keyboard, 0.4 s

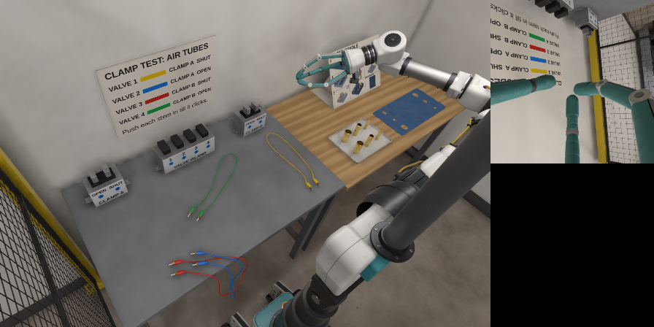R 232 621 871, -91 40 -10, -14 -52 -84, 18, tips 0 -29 199, 7 4 199, -7 4 199. Base. Camera 1955, 6 78 63, 100 -8 0

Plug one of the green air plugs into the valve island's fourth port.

> a51 f7 i4 e2 j17
